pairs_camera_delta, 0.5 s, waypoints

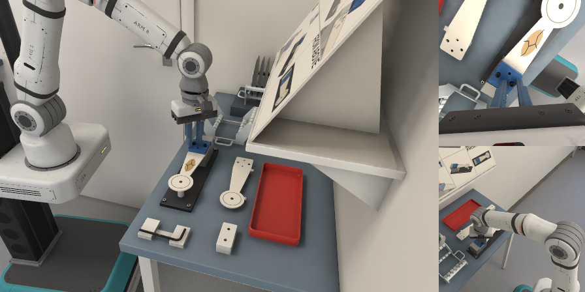R -70 -17 851, -6 82 57, -89 22 -40, 18. Camera 553, 4 -82 -57

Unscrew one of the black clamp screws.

position x=+0 y=+0 z=+0 rotation rx=+0.3 ry=+0.2 rz=-0.3 grip=-18
